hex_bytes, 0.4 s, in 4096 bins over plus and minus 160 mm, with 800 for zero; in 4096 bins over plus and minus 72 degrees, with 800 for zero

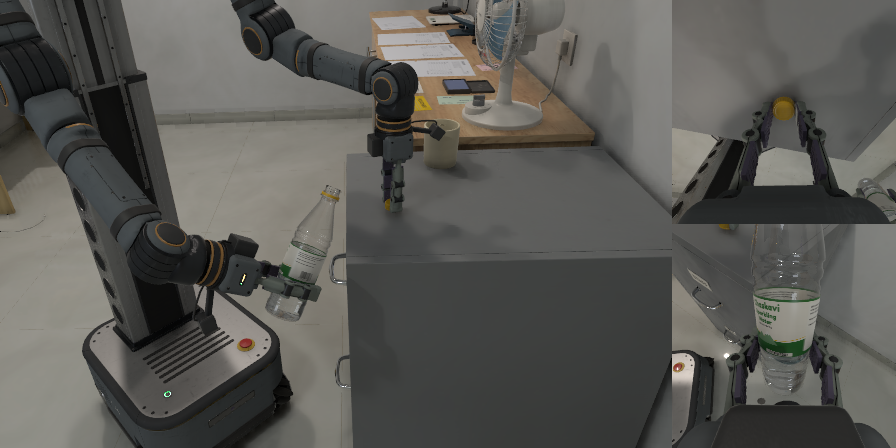R -77 507 655, 74 55 38, 53 -14 -84, 54. L 91 507 921, 0 100 0, 27 0 -96, 30. Camera 536, -2 52 85, 100 4 0

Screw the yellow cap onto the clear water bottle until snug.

80080080080080080093B8007F6740800800800FFF
